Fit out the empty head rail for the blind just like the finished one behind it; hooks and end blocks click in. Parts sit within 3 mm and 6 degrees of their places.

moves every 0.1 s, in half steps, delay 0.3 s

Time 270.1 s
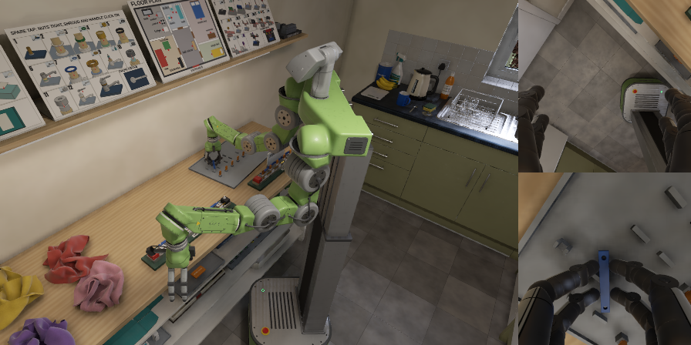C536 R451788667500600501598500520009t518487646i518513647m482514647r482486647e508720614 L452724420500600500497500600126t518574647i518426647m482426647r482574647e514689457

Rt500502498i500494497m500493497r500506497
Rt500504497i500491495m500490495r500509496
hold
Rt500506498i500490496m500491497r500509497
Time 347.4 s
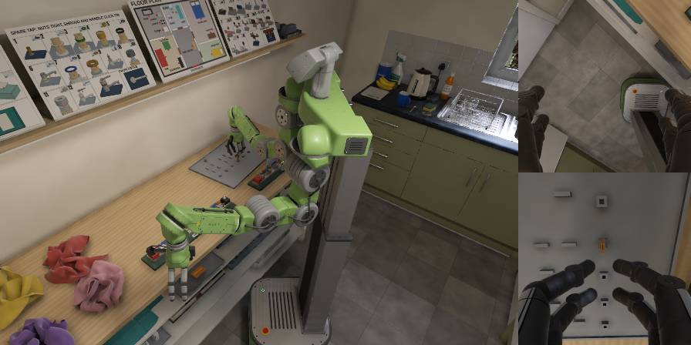C536 R483774672500600500586500448018t518483647i518517646m482516646r482483646e526724609 L452724420500600500497500600126t518574647i518426647m482426647r482574647e513689457

hold
hold
hold
hold
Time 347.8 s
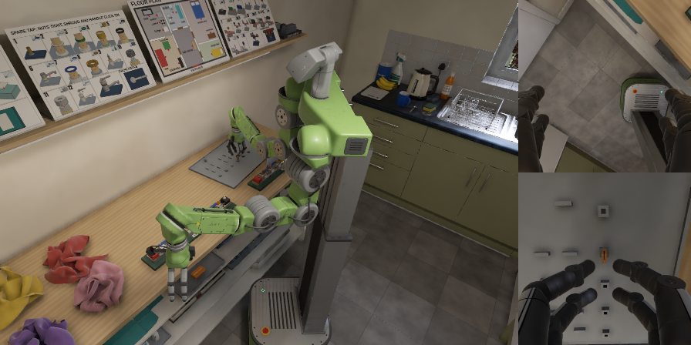C536 R484776675500600501586501448018t518483647i518517646m482516646r482483646e526724610 L452724420500600500497500600126t518574647i518426647m482426647r482574647e513689457

R503500497
R502500496
hold
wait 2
R501508499
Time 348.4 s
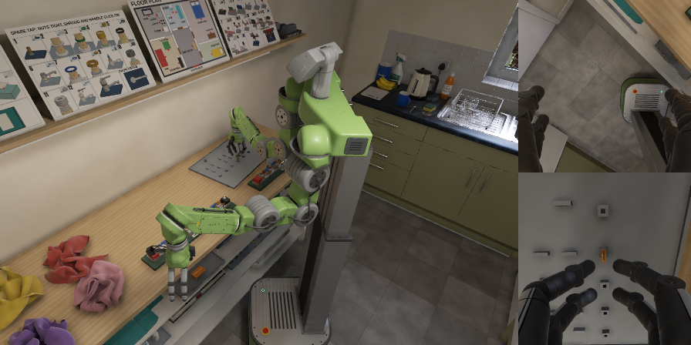C536 R484776675500600501586501448018t518483647i518517646m482516646r482483646e526724610 L452724420500600500497500600126t518574647i518426647m482426647r482574647e513689457

R501518499
R500528500500502500500
R500534500
R500530500
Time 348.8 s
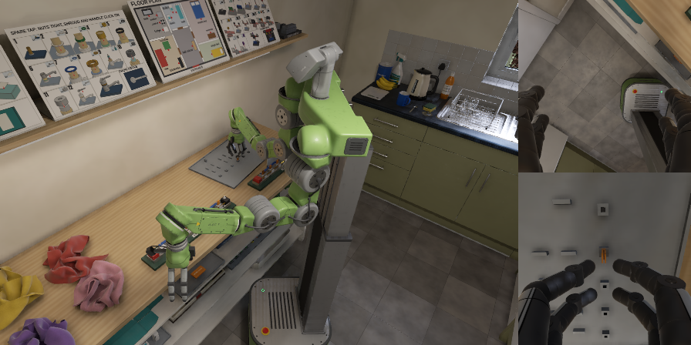C536 R484778674500600501586501448018t518483647i518517646m482516646r482483646e526724610 L452724420500600500497500600126t518574647i518426647m482426647r482574647e513689457

R501520499
hold
hold
hold
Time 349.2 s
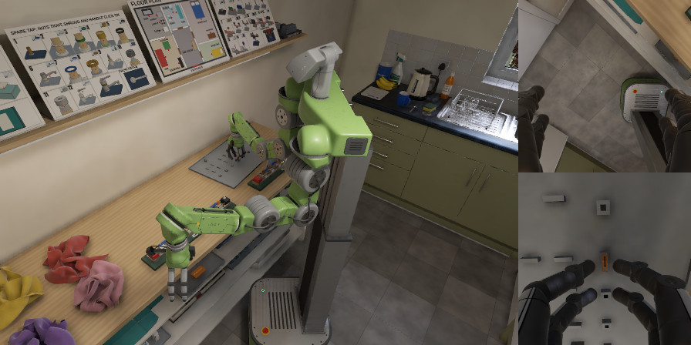C536 R484784675500600501585500448018t518483647i518517646m482516646r482483646e526726610 L452724420500600500497500600126t518574647i518426647m482426647r482574647e513689457

hold
Rt500505500i500496500m500495500r500505500
hold
Rt500505500i500496500m500495500
Rt500505500i500496500m500495500r500505500
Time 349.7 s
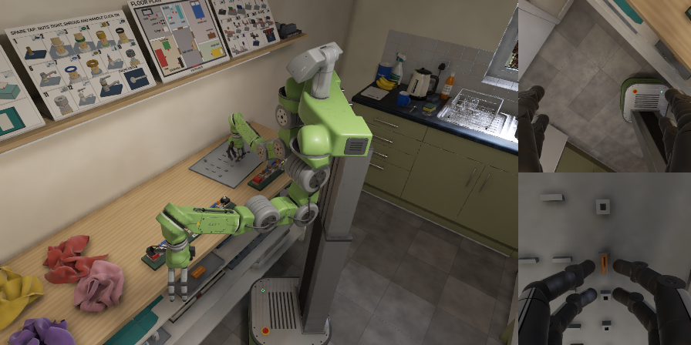C536 R484785674500600501585501448018t518483647i518517646m482516646r482483646e526727610 L452724420500600500497500600126t518574647i518426647m482426647r482574647e513689457

Rt500505500i500496500m500495500r500505500
Rt500505500i500496500m500495500r500505500
Rt500505500i500496500m500495500r500505500
Rt500502500i500499500m500499500r500501500
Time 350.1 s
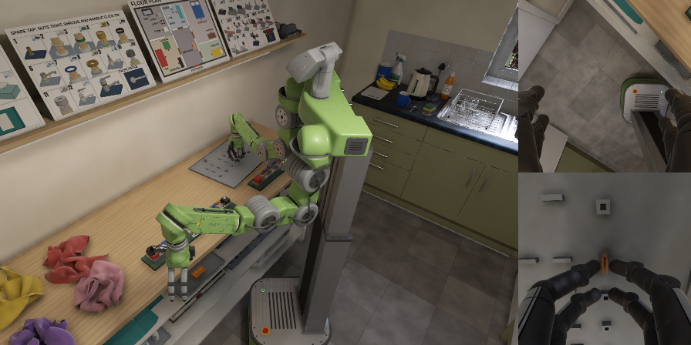C536 R484785674500600501585501448007t518489647i518512646m482511647r482489647e526727610 L452724420500600500497500600126t518574647i518426647m482426647r482574647e513689457

Rt500512494i500483492m500485492r500515492
Rt500522487i500469481m500471481r500529481
Rt500528480i500460471m500462471r500538471
Rt500527482m500464473r500536473
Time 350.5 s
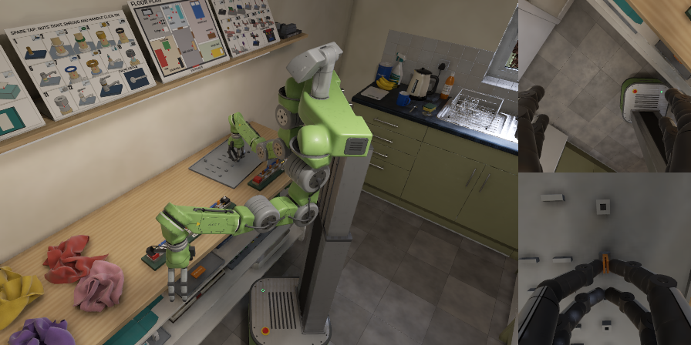C536 R484785674500600501585501448003t518492648i518511647m482507647r482493647e526727610 L452724420500600500497500600126t518574647i518426647m482426647r482574647e513689457

Ri500460472m500464473r500536473
Rr500536474
hold
hold
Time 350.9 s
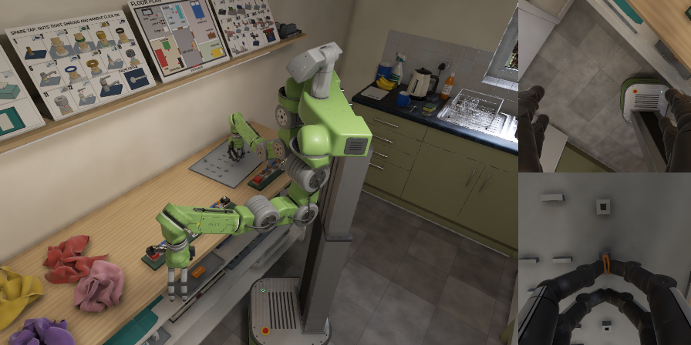C536 R484785674500600501585501448000t518495646i518510646m482504645r482495645e526727610 L452724420500600500497500600126t518574647i518426647m482426647r482574647e513689457

R501492499
R501484499
R502472496
R500462492500498500500
R492458477500490500500
R483462458500478500500
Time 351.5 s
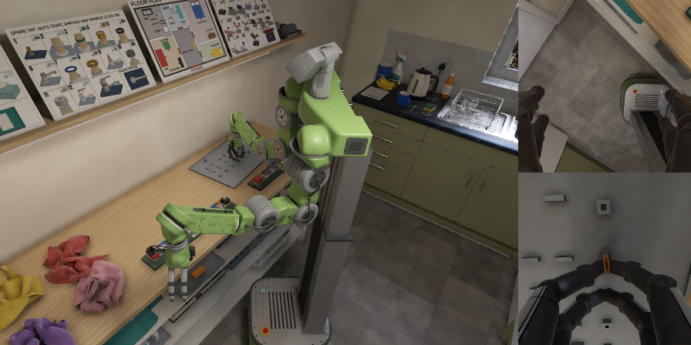C536 R484784675500600501585501448000t518495646i518510646m482504645r482495645e526726610 L452724420500600500497500600126t518574647i518426647m482426647r482574647e513689457

R473472435499466499500
R465482415499456499500
R462490399499448501500
R462496391499444501500
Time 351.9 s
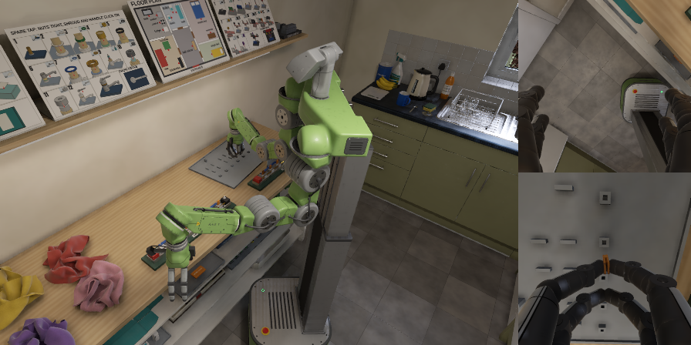C536 R482775670499600502589501455000t518495646i518510646m482504645r482495645e526725607 L452724420500600500497500600126t518574647i518426647m482426647r482574647e513689457

R462494388499444499500
R459490388499444499500
R459492388497442500500
R459496388497442500500
